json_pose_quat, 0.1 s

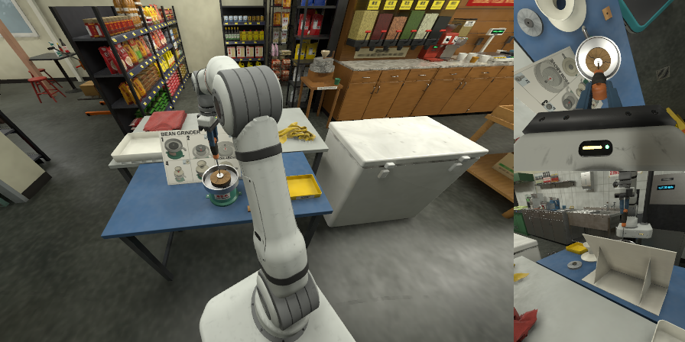R 621 -29 1150, 0 3 -100, -75 66 2, 24. Camera -4 110 1558, 64 -35 -68, -48 -88 0
{"arm": {"position": [0.621, -0.029, 1.150], "rotation": [0.008, -0.413, 0.911, 0.014], "gripper": 0.024}}

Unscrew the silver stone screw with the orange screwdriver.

{"arm": {"position": [0.621, -0.029, 1.148], "rotation": [0.003, -0.550, 0.835, 0.019], "gripper": 0.014}}
